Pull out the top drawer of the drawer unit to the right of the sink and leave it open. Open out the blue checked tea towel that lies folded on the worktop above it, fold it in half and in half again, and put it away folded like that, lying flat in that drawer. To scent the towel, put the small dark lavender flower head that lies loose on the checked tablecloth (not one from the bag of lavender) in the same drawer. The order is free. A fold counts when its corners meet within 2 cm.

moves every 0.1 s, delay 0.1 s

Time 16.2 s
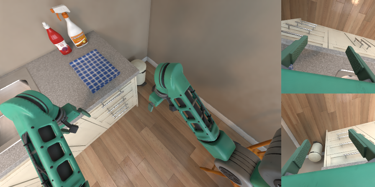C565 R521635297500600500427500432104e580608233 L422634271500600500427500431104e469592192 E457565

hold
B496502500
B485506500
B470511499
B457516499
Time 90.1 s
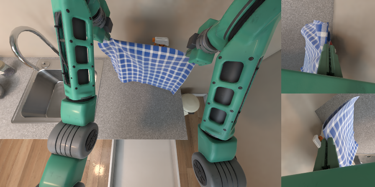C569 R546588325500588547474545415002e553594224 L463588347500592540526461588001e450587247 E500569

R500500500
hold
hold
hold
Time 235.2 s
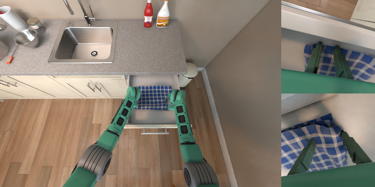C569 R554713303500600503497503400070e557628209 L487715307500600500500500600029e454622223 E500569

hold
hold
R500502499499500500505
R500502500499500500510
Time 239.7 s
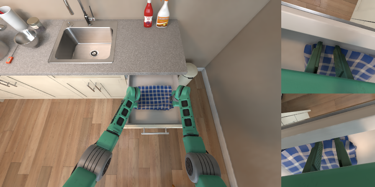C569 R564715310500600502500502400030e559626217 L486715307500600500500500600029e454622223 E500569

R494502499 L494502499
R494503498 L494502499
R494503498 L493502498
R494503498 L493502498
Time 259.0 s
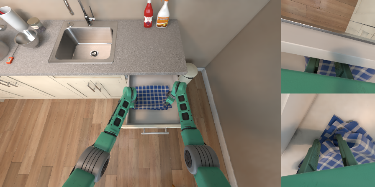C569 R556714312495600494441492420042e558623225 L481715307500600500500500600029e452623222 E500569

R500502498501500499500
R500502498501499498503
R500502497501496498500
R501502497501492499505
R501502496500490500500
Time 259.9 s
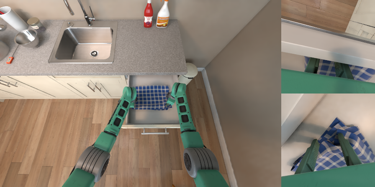C569 R557714311498600496456496410051e558625222 L481715307500600500500500600029e452623222 E500569

R501502495500491499504
R501502495499492499500
R501502495499493500500
R501502496499495500500
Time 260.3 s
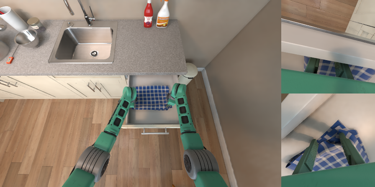C569 R558714310499600496466496406056e558625221 L481715307500600500500500600029e452623222 E500569

hold
hold
hold
R500502498500500500500
hold
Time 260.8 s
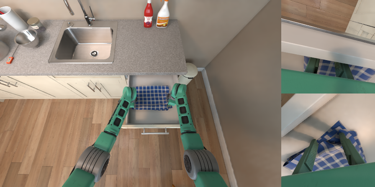C569 R558714309499600496469496405056e558625220 L481715307500600500500500600029e452623222 E500569

hold
hold
R500497498
R500492497499500500490
R500487497500500500490
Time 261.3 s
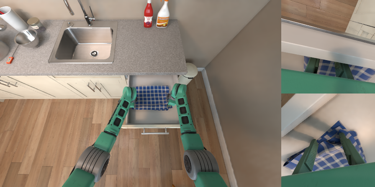C569 R558713309499600496469496405057e558625220 L481715307500600500500500600029e452623222 E500569

R500485497500501500490
R500488496500506500500
R500493496500512501500
R500498496501517501468
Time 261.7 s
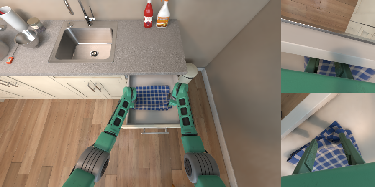C569 R558708308499600497464496407051e558626217 L481715307500600500500500600029e452623222 E500569

R500499497502520501500
R500500497502520501500
R501500497502520502500
R501501497501520502500
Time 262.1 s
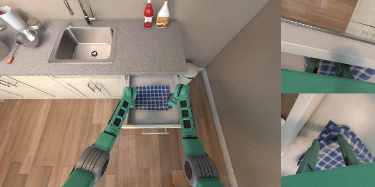C569 R558707306496600500440498420043e558627213 L481715307500600500500500600029e452623222 E500569

R501501497501520502500
R500501497502520501500
R500500497502520501500
R500500497502520501500
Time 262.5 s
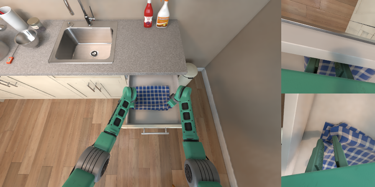C569 R558707305495600503420498440023e558629210 L481715307500600500500500600029e452623222 E500569

R501500498502520502500
R501501497502520502500
R501501496501520502500
R501500497501519501500
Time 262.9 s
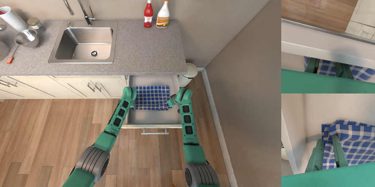C569 R559708304494600507406497465023e558630206 L481715307500600500500500600029e452623222 E500569

R502500498502520501500
R501501497502520501500
R501501497501520502500
R501499498502520502500
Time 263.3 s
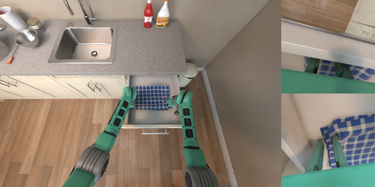C569 R559708303495599511400496492023e558631203 L481715307500600500500500600029e452623222 E500569

R502500497502520501500
R501501496501520501500
R501501497501518501500
R501500498501513501500
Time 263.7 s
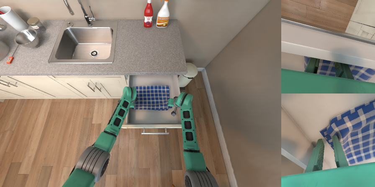C569 R560708302496599514402493521023e558632199 L481715307500600500500500600029e452623222 E500569

R501500498501508501500
R500500500501505500500
R500500499500504500500
R500500499500504500500
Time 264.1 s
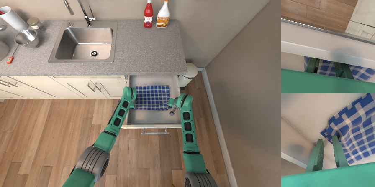C569 R560708302498599516406493532023e558632198 L481715307500600500500500600029e452623222 E500569

R501500499500505501500
R501503499501505501500
R500503499501504500500
R500500499500504500500
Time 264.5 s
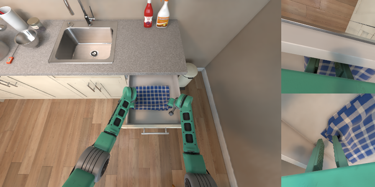C569 R560708301498599516408491538023e558633197 L481715307500600500500500600029e452623222 E500569

R500497500
hold
Re499510497
Re499510497
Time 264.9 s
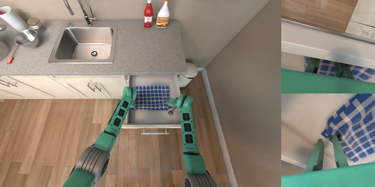C569 R560708301498599516409492541023e558633197 L481715307500600500500500600029e452623222 E500569

Re499510497
Re499510497
R500500499
R500503498496500503500
R499507497490500507500
R499510499489500509500
R499511499494500507500
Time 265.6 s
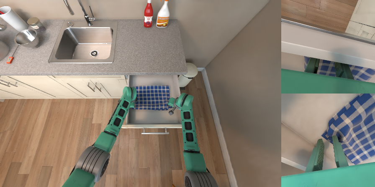C569 R560709301492599508410489541023e559632204 L481715307500600500500500600029e452623222 E500569

R499512498
R500510498
R500508500501500500500
R500507500
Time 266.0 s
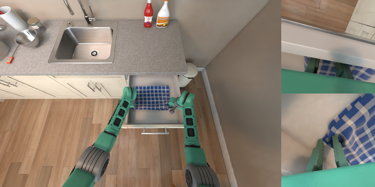C569 R560714300488599505410487542023e559632205 L481715307500600500500500600029e452623222 E500569

R500506500
R500504500
hold
R500502499
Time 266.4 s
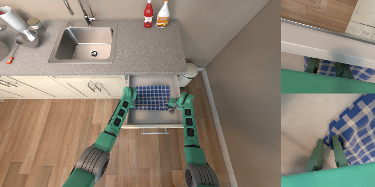C569 R560716300488599506410486542023e559632205 L481715307500600500500500600029e452623222 E500569

hold
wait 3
R500501500501500502500
R499501500501500503500
hold
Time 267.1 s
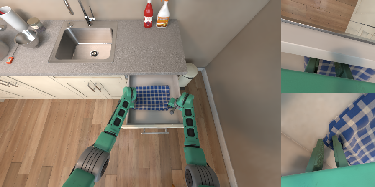C569 R560716301485599507411484542023e559632205 L481715307500600500500500600029e452623222 E500569

R500502500500500501496
R499502500501500502500
R498502500501500502492
R497503499501500503500
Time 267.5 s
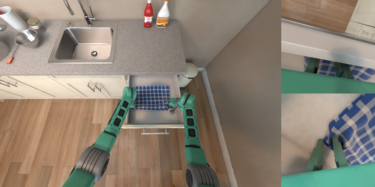C569 R559715301483598508411481541021e559632205 L481715307500600500500500600029e452623222 E500569

R497503500501500503490
R497503500
R497504500501500502500e500504498
Re500505498 Le500502499
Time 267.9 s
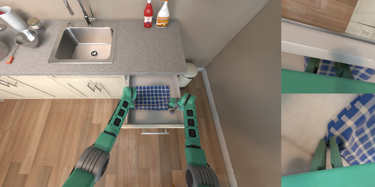C569 R559715301481598509411479542011e559632204 L481715307500600501500499600029e452623222 E500569

R497504499
hold
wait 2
R497502499499499500500
R498500498498500497505
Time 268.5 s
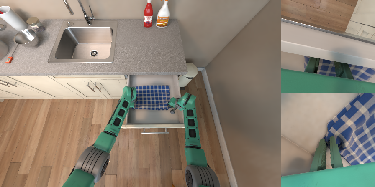C569 R559714301481598509411479542011e559632204 L481715307499600501500499600029e452623222 E500569

R499498499498500496500
R502496499498500495508
R503496499498500495500
R502497499498500495511
